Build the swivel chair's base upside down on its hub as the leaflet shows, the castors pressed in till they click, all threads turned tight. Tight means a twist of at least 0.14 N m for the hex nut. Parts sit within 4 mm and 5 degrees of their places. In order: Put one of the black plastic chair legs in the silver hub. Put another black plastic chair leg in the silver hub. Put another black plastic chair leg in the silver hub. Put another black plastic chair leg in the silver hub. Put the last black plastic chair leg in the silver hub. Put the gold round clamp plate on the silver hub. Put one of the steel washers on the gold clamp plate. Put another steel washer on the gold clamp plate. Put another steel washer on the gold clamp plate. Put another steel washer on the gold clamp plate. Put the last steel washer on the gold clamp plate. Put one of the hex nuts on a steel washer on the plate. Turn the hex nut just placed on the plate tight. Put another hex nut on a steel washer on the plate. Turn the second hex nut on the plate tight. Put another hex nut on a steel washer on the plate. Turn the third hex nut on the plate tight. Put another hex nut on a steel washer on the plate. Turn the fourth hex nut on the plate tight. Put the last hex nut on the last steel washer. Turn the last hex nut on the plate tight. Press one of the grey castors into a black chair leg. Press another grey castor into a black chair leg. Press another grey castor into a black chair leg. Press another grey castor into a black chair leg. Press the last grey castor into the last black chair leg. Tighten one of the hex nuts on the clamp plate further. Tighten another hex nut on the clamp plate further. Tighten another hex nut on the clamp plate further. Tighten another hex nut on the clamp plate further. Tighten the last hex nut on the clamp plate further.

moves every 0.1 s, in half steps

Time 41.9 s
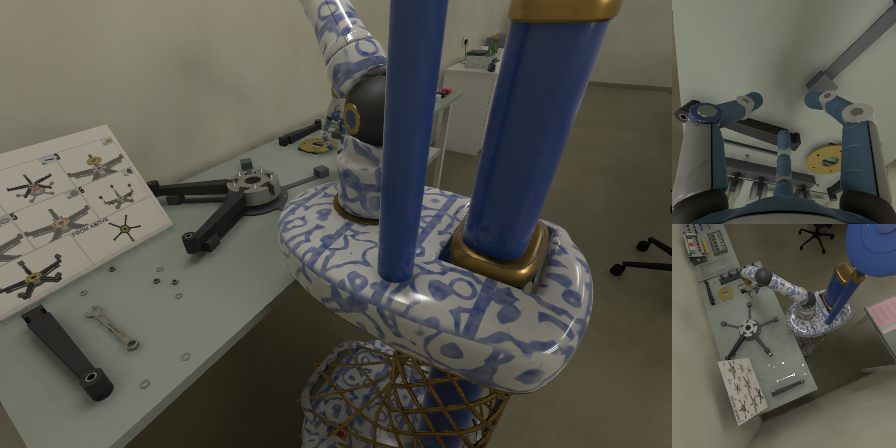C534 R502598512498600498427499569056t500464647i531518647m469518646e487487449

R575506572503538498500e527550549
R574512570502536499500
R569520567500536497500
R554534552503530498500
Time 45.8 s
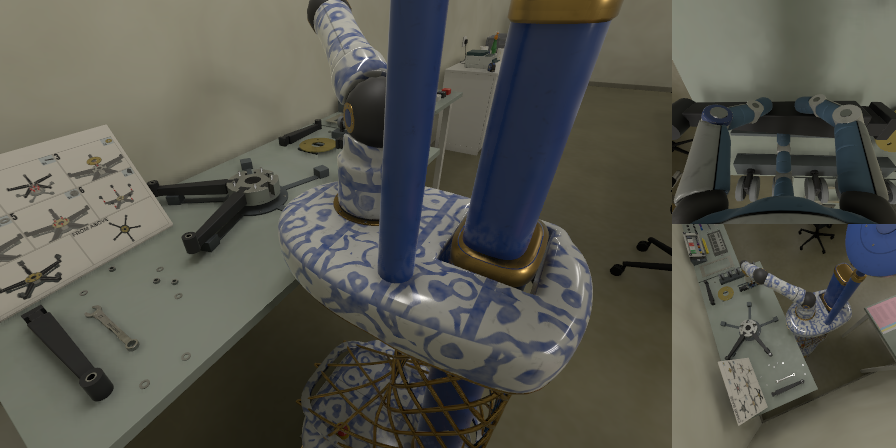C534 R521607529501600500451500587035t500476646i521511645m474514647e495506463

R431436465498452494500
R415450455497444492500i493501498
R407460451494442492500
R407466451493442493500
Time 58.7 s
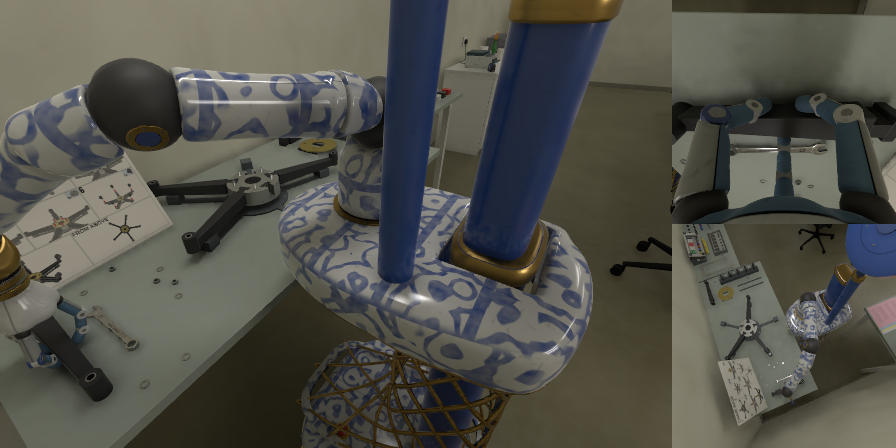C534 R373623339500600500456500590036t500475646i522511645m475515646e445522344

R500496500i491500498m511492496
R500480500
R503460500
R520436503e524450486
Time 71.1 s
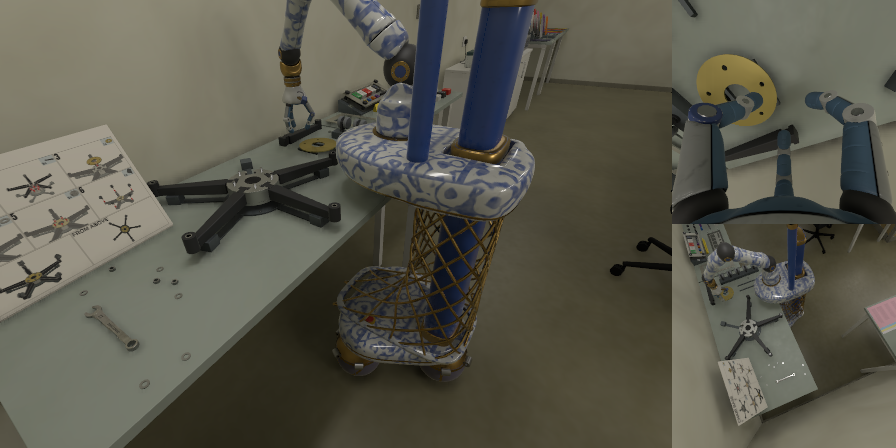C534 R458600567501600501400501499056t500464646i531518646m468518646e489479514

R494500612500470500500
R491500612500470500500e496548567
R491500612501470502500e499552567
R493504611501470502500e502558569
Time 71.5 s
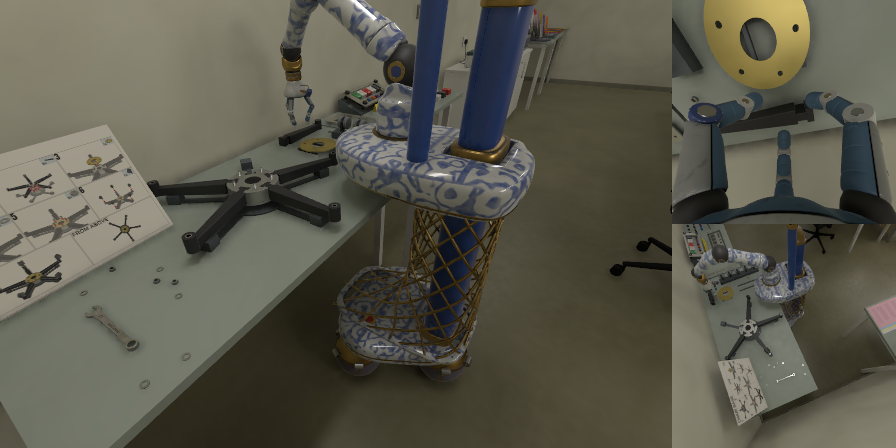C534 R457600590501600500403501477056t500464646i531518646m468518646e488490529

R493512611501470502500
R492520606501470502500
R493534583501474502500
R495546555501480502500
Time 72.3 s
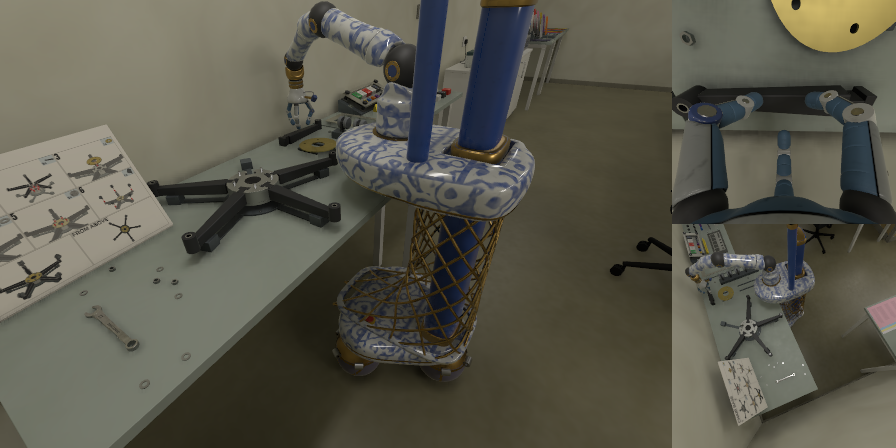C534 R455612612500600500410500456056t500464646i531518646m468518646e490513548

hold
hold
R503510500
R508524501
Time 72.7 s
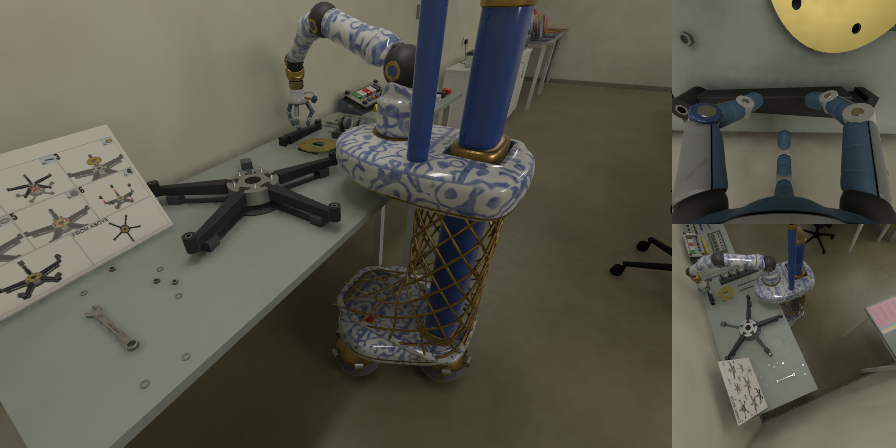C534 R456614612500600500410500456056t500464646i531518646m468518646e490513548

R508538501
R506544501
R503538500
R503526500
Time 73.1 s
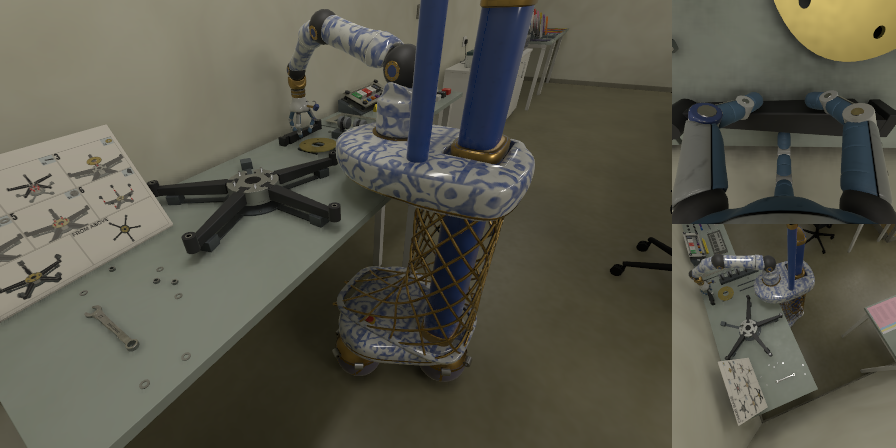C534 R457622613500600500410500456056t500464646i531518646m468518646e490518549

R502514499
R500504500
R500500500
Rt500502500i498499500m502499500
Rt500508500i493496500m507496500
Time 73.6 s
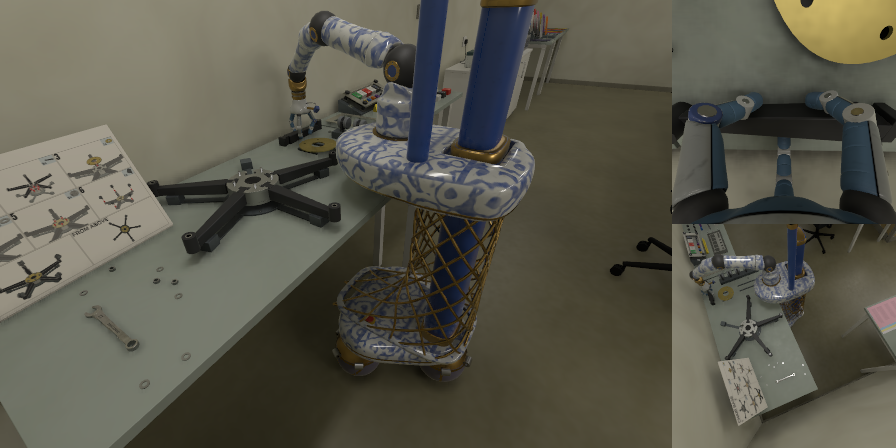C534 R457623613500600500410500456055t500465646i531518646m469518646e490519550

Rt500511500i490494500m510494500
Rt500511500i490494500m510494500
Rt500499500i499500500m501499500
Rt500501498i496499497m505497497
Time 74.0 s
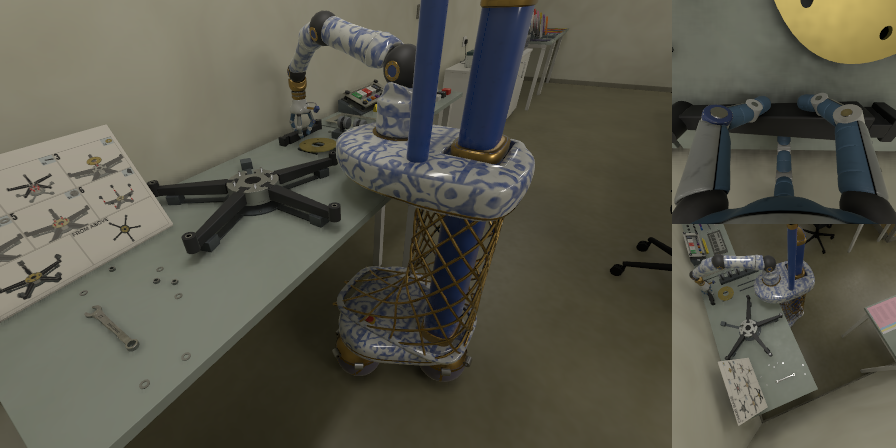C534 R457623613500600500410500456040t500473647i524512647m474515648e490519550

Rt500503498i494499497m508495496
Rm507496497
Rt500507499i492498498m510494497
Rt500507498i491497497m511494496
Rt500507498i490497497m512493496
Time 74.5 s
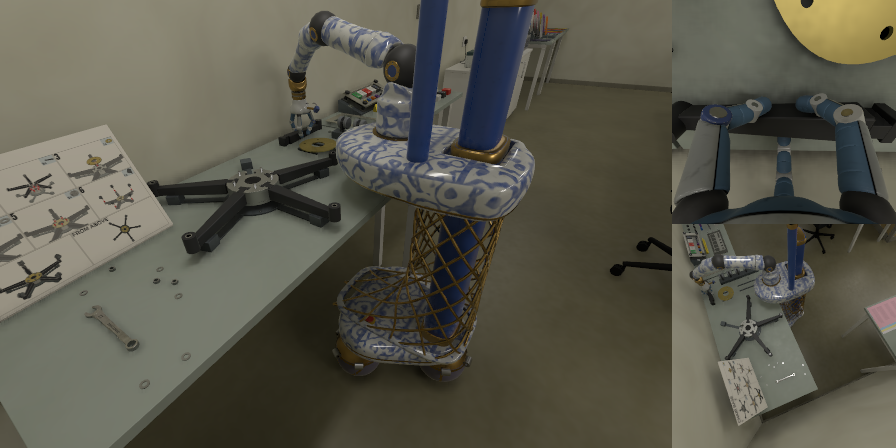C534 R457623613500600500410500456037t500475646i522511645m474515646e490519550

R500496500t500504499i495500499m509494497
R500480500i495501499
R499460498
R493440483500494500500t500504498m510493496
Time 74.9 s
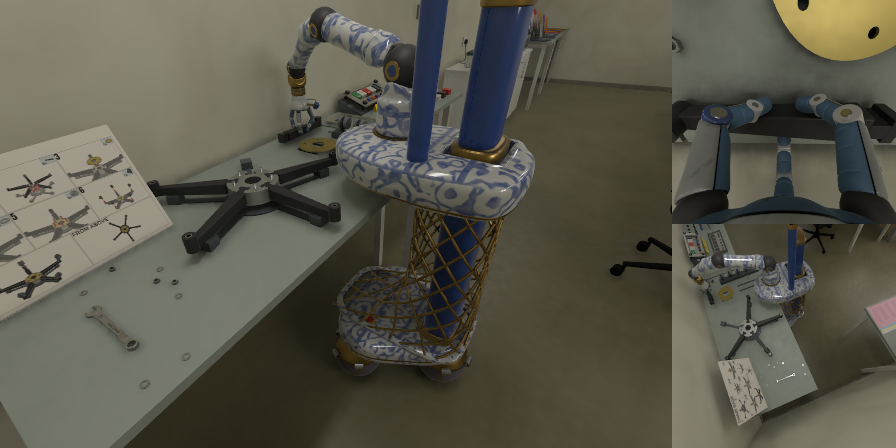C534 R457618612500600500410500456037t500475646i522511646m474515647e490516549

R487430465502486499500t500505498i493501498m512492495
R478436437503480498500i492500498m513491495e484426446
R467448415503476498500t500506498e477428433
R461462403502472496500
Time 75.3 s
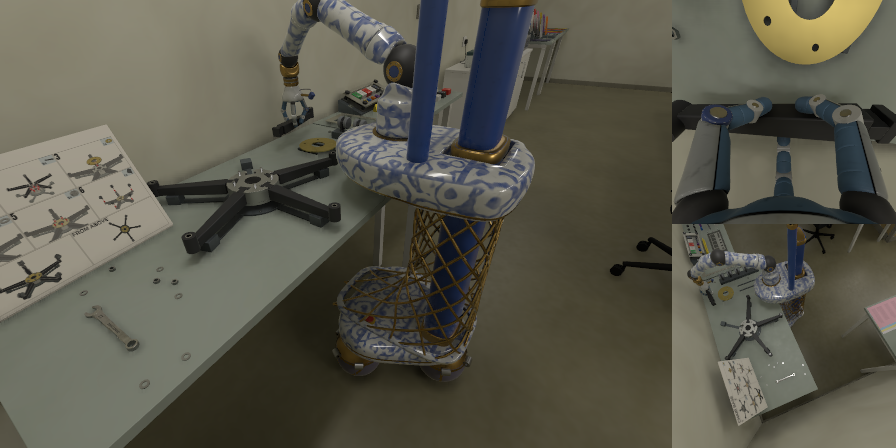C534 R451606598501600502418502442036t500476646i521511646m474515647e487502539

R460468398504472495500m512492495
R462474397504472495500i492500497
R460476398502474496500
R460478398502474496500
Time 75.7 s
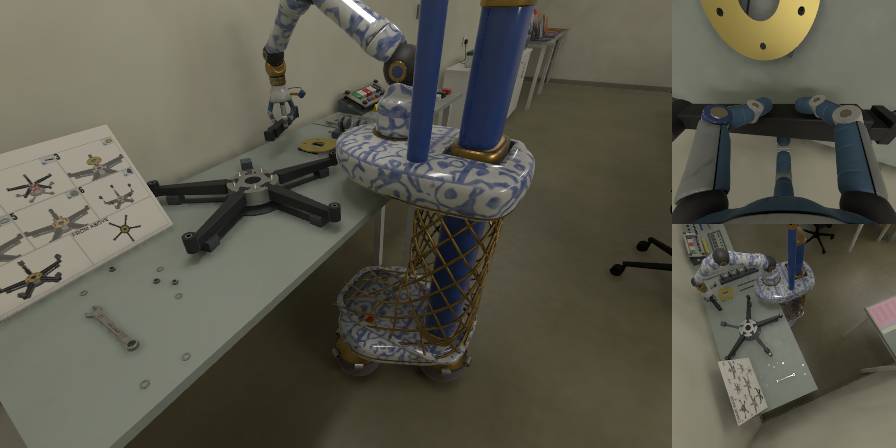C534 R443601577503600506432506427036t500476646i520511645m473515647e484491524

R460478398502472496500
R460476398502472496500i493496497m513493495
R461476400502474496500
R461478400501474494500e491482435
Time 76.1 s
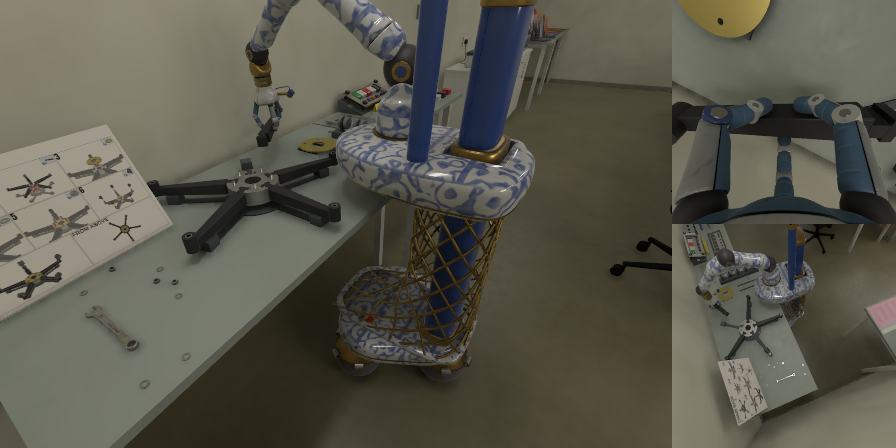C534 R435596556504600509448510415035t500476646i520509645m474515647e483484511

R460480398501472494500
R459480397501472494500i493500498
R460482398502474496500
R460486398504474495500
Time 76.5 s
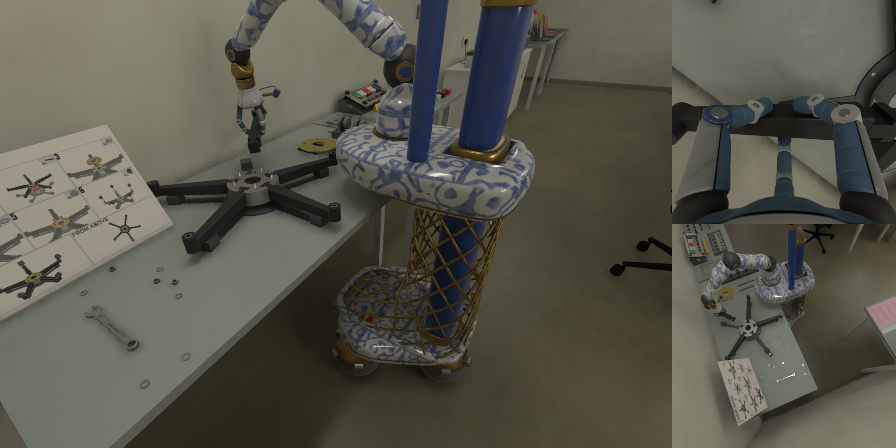C534 R426593534506599512466513407034t500477646i520509645m474515647e482482499

R461492400503474493500i492501498m512491495
R465506412501476494500
R473520434499480496500
R485528462500488497500
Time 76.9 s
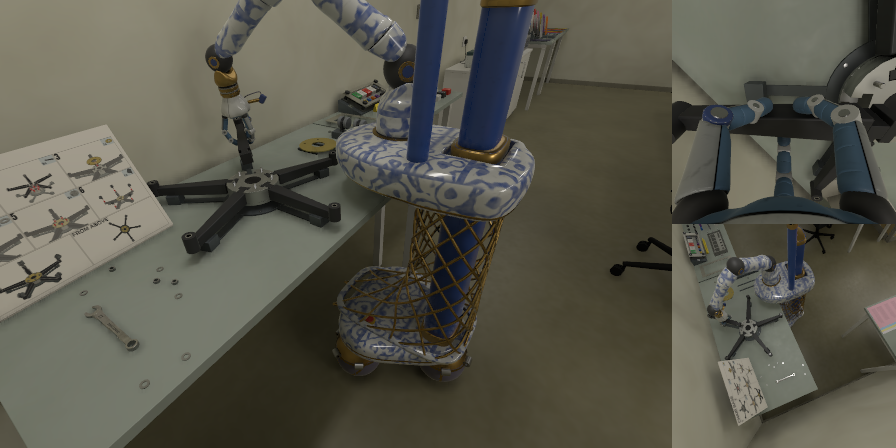C534 R420595518508599514482515403034t500477646i520509645m474515647e479484490

R495528486
R499518498
Ri493502498m512490495
hold
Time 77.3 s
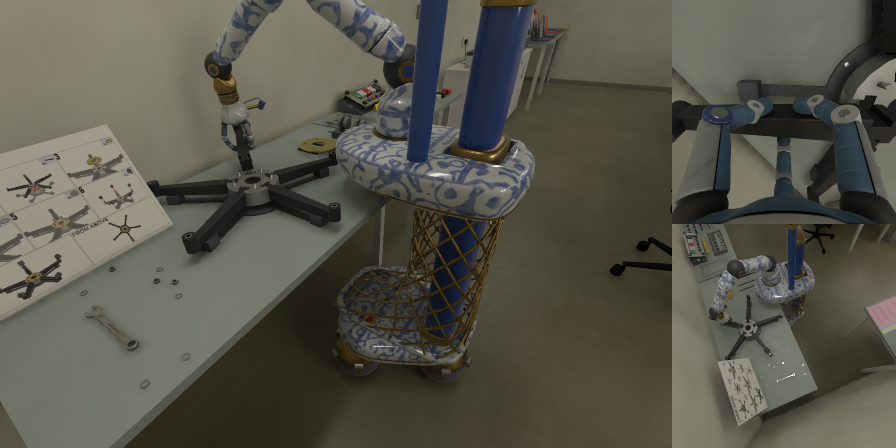C534 R419599517508599514482516403034t500477646i519509645m474515647e476486490

R503498500498498501500
Ri494498497m513493495
R500498500500500500500
hold
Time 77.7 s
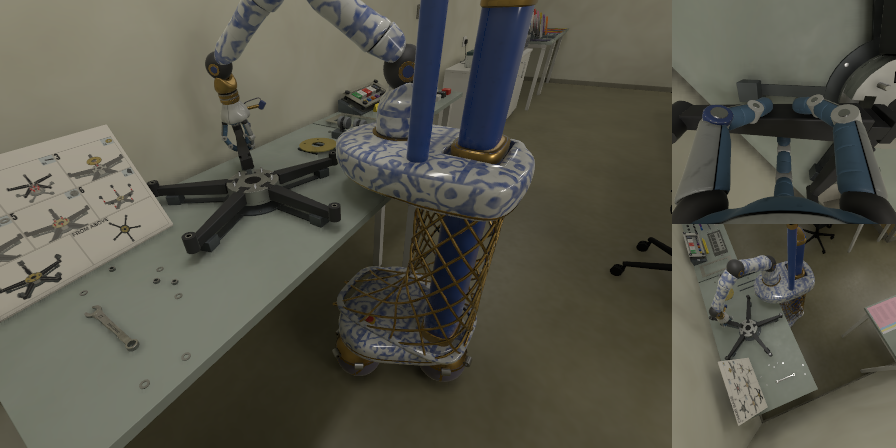C534 R419599517508599514483515403034t500477646i519509644m474515647e477486490

hold
R508504504500498503500
R510510507498498504500
R509510506498498501500
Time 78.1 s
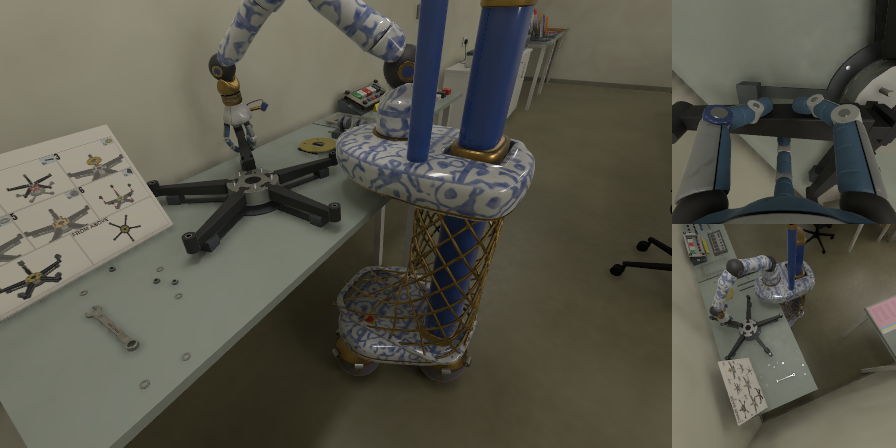C534 R421600518506599513484514402034t500477646i519508644m474515647e477486491

R501510502
R499512498500500497500i494500498e490512493
R499512498m512492495
R498510497
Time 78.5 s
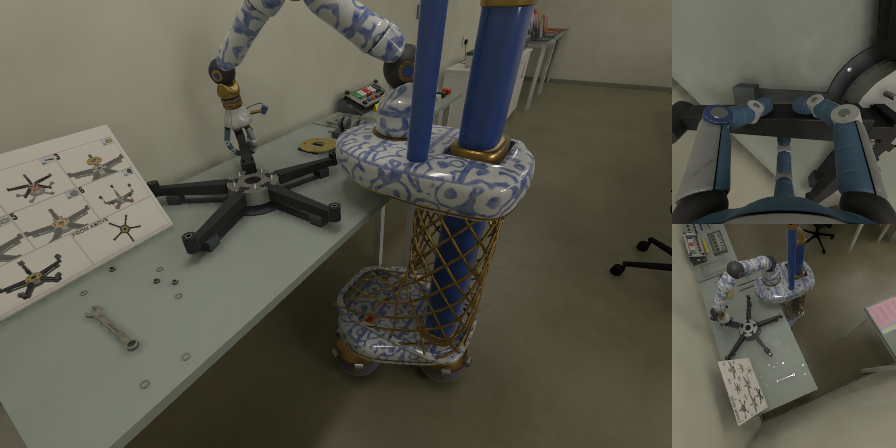C534 R421603517508599513484515402034t500477646i519508644m474515647e475488490

R498506497
R497504495501502502500i493501498m512491495
R497504495500504503500
R500506500498504504500
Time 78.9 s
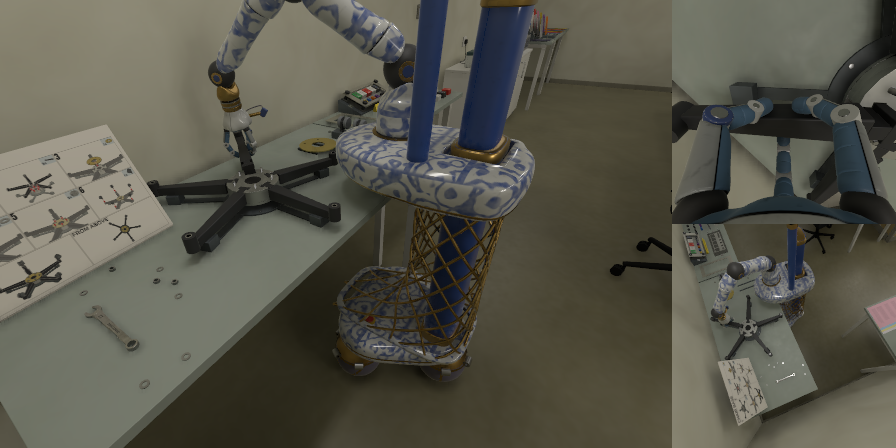C534 R420604517507599514483515403033t500477646i519508644m473515647e475489490

R502508503497504507500
R505510504496498512500
R506510501494492516500i493502498
R506514501496494515500
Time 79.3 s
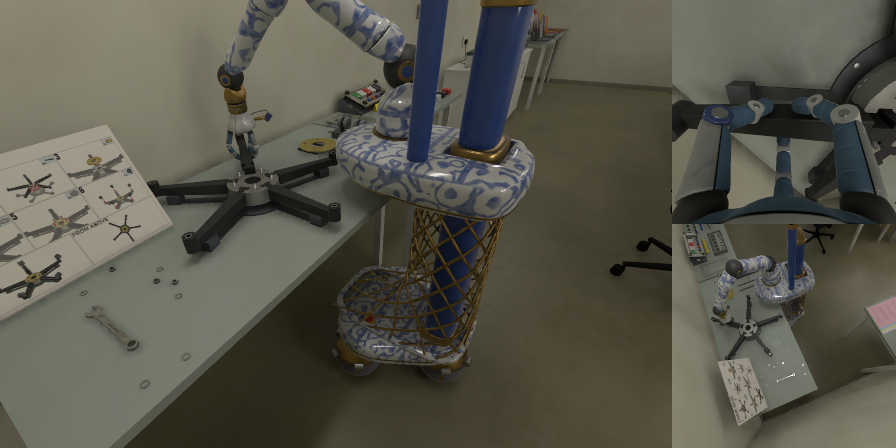C534 R420607517498599510484510402033t500477645i519508644m473514647e476487492

R504518502495498511500
R501522502
R501526502496500501500i494502499m513493495
R500524500494500499500
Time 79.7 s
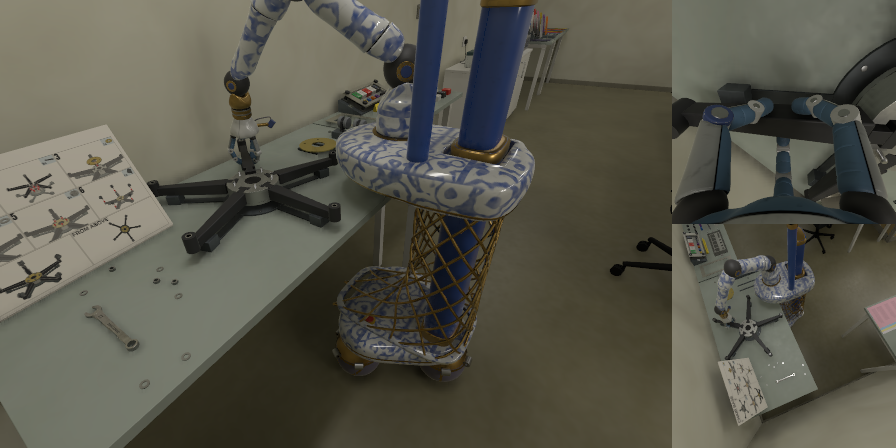C534 R421613517495600507484506402033t500477645i518508644m473514647e476488495

R500520503492500499500
R501514504489500495500
R498508504488500496500
R500504503
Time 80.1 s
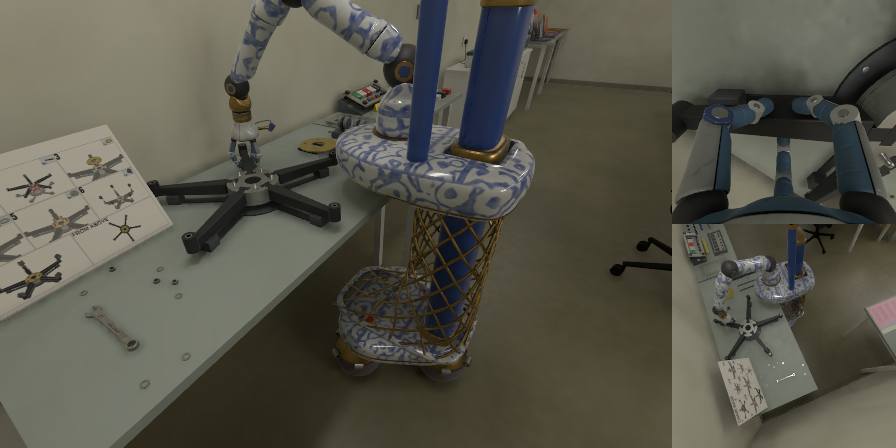C534 R420615518498600500484500401033t500478645i519508644m473515647e474492501

R500500500
hold
Ri493502498m513492495
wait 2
R503500500
hold
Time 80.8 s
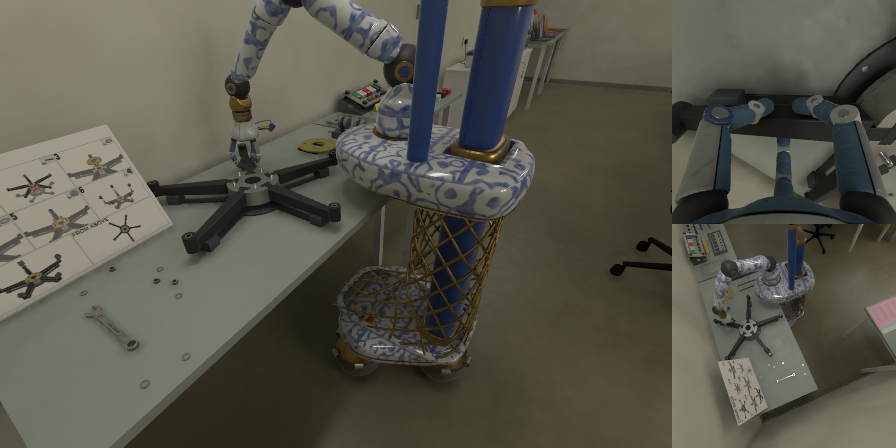C534 R420615518497600499484499401033t500478645i519509644m473515647e474491502

R501502502499502498500t500502499i495501499m510494497
Rt500501500i498501500m504498499
R500500500t500499500i501500500m499500500
Rt500498500i501501500m499500500
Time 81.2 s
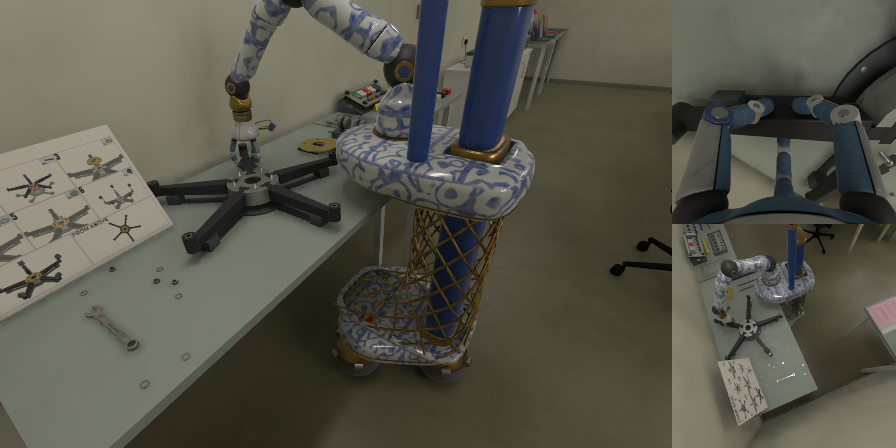C534 R421615518498600499483499402035t500477645i519509645m471516647e474492502

Rt500498500i502501500m499500500
Rt500497500i502502500m499501500
Rt500492501i507505501m496503500
Rt500490501i509507501m494504499
Rt500492501i508507501m496503499
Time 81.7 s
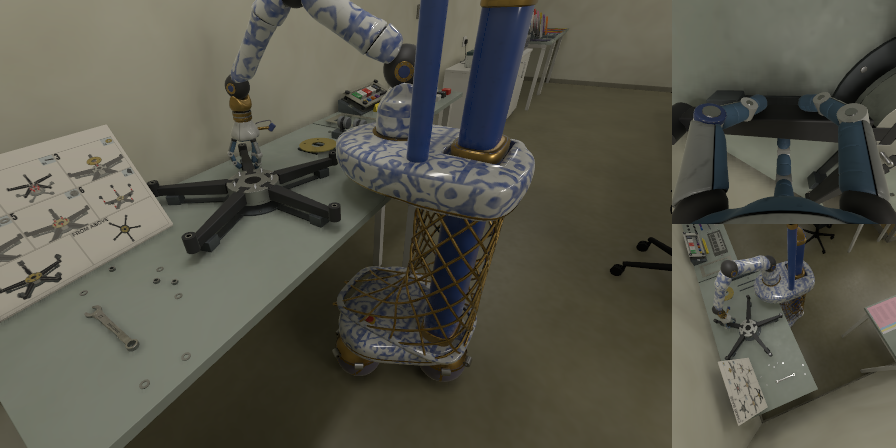C534 R421616518498600499483499402051t500468646i527514645m467519647e474492502

Rt500495501i506505501m500501500
Rm503499500
hold
Rt500499500
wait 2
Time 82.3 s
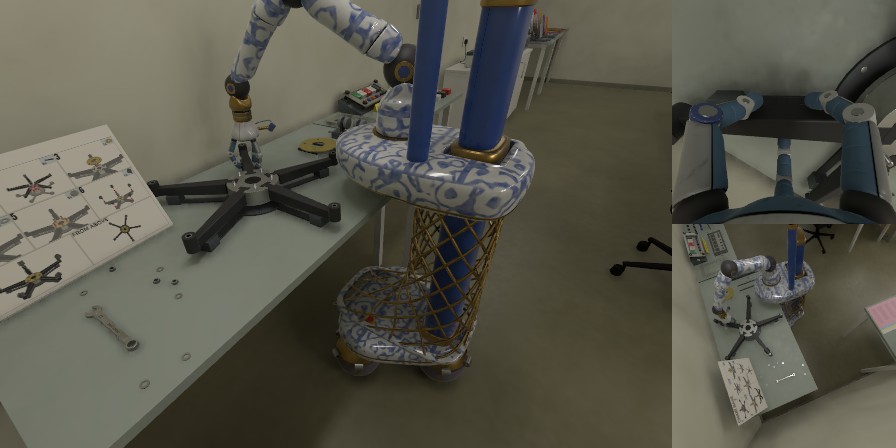C534 R421615518498600499483499402055t500464647i531518646m469518647e474492502

R500486500
R500470500
R500454500
R502448499
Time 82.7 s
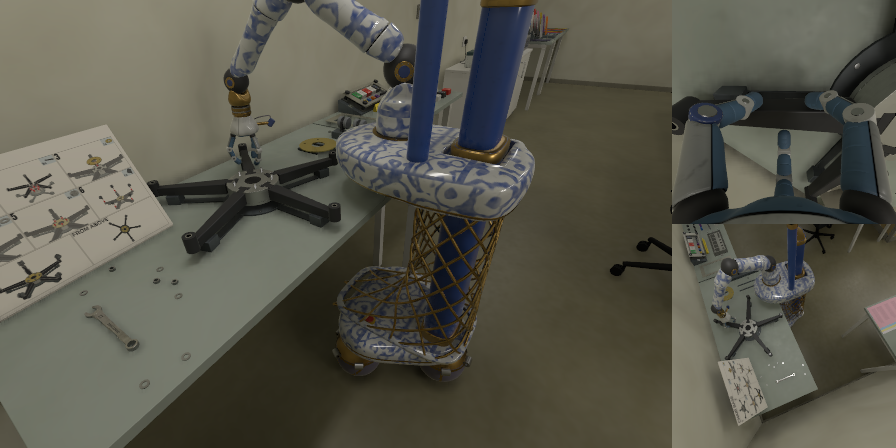C534 R421611518498600499483499402056t500464647i531518646m469518647e476488501

R502456499
R500470500
R498484501
hold
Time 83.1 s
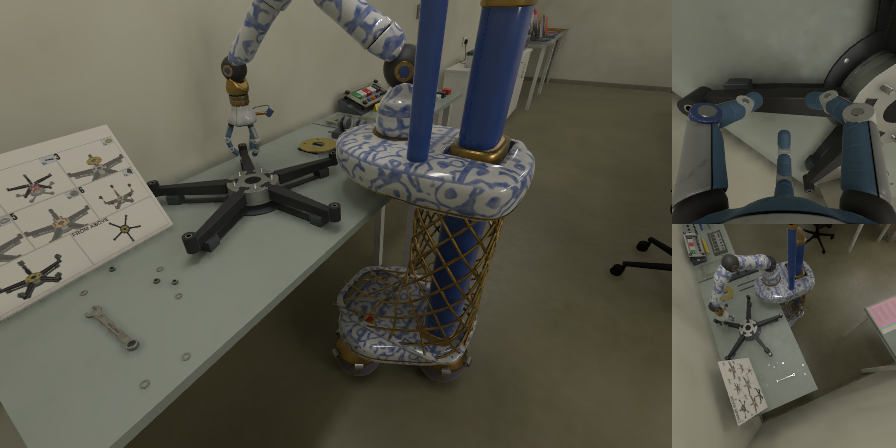C534 R421603518498600499483499401056t500464647i531518646m469518647e479485501

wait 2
Rt500498501i502502501m498501501
Rt500487503i512507503m489506503
Rt500474503i526515503m474515503
Rt500463500i534519500m466519500
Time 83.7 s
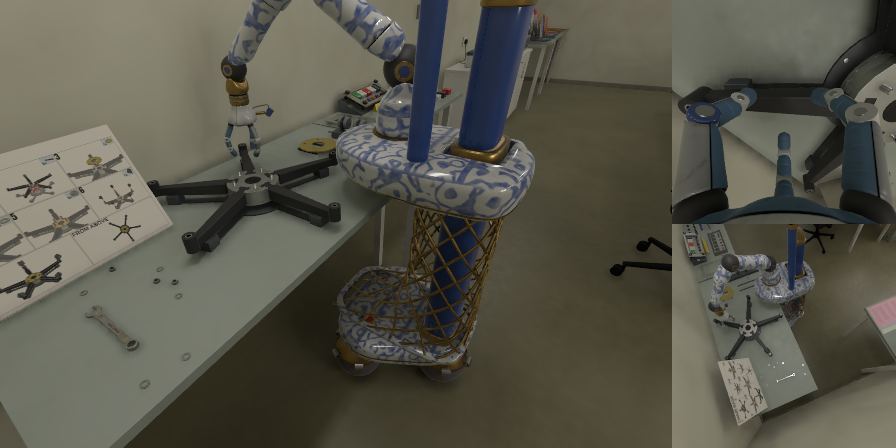C534 R421603518498600499483499401081t500451650i542524649m458524650e479485501

Rt500467497i529517497m471517497
Rt500479496
Ri507504498
Rt500497499
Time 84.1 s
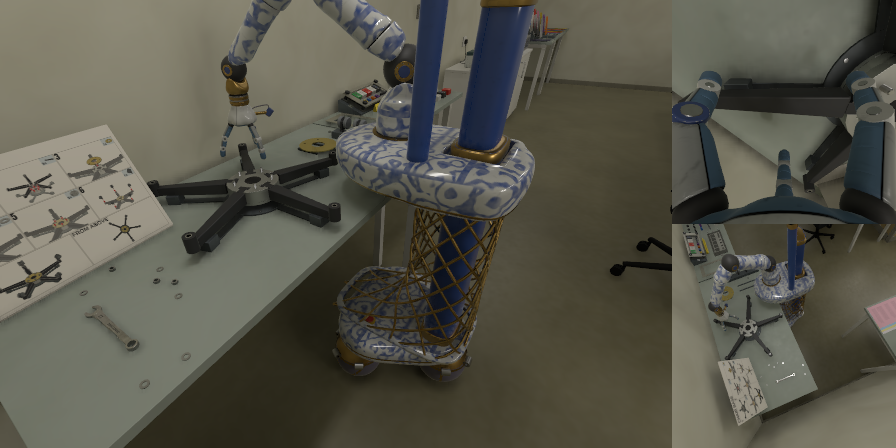C534 R421603518498600499483499401142t500419647i570541647m430541647e479485501

hold
R505494504t500506500i496498500m504498500
R511482512
R524474527
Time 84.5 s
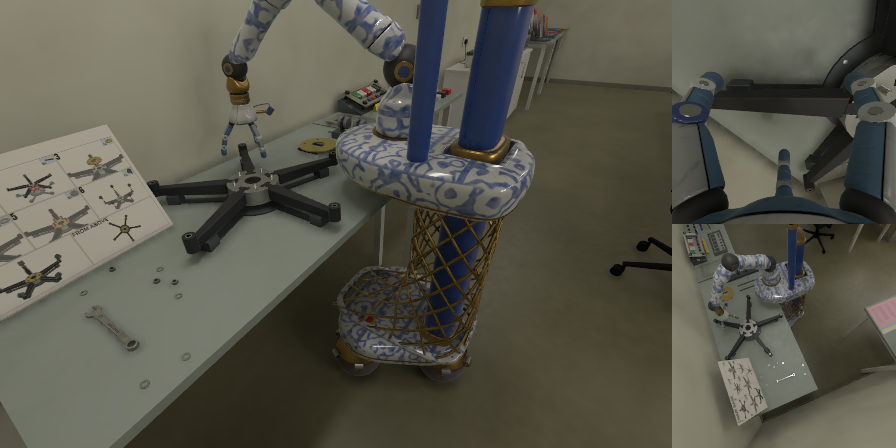C534 R422602519498600499483499401139t500423647i567539647m433539647e481483501

R542474549t500502501i497498501m502498501e528474515
R557482567t500499500i500500499m500500499
R569492576t500501501i497498501m502498501
R572498581500500497500t500506501i493496502m507496502
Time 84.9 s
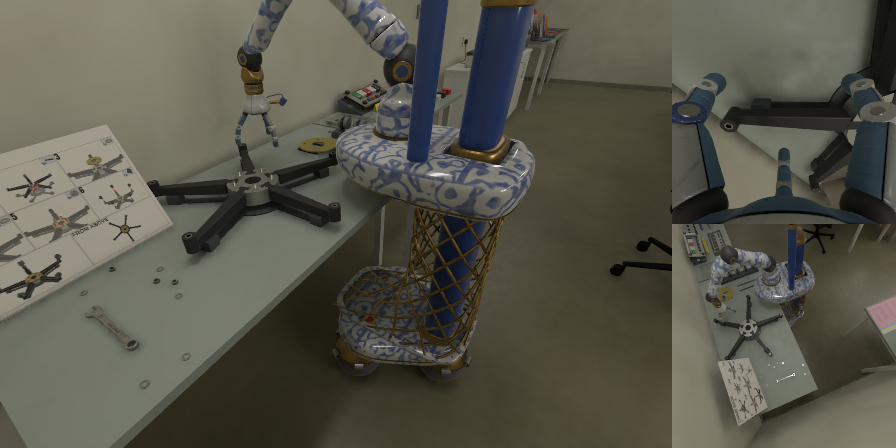C534 R433598531498600499483499401136t500424647i565538647m434538647e487478507

R573504583t500500499i501500500m499500500
R571506582t500498499m498501499
R572508581
R573508583502500499500
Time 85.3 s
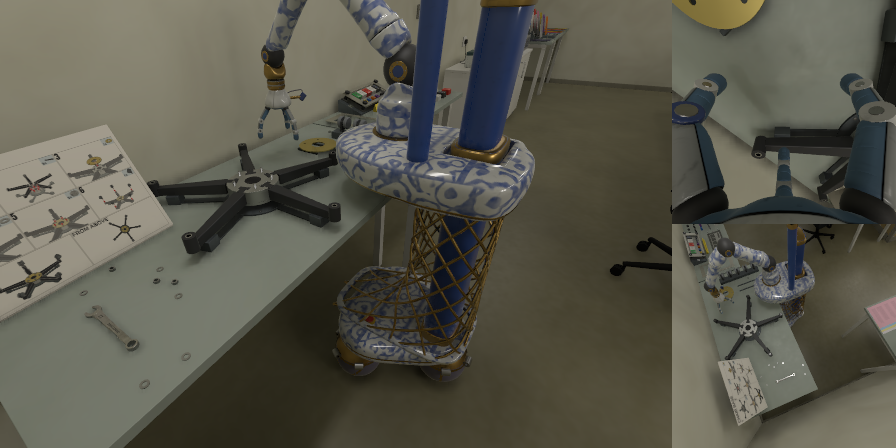C534 R448599549498600499483499401135t500424647i566538647m435538647e494476517

R573508583e525502539
R571510582500500497500
R572514581
R572518581
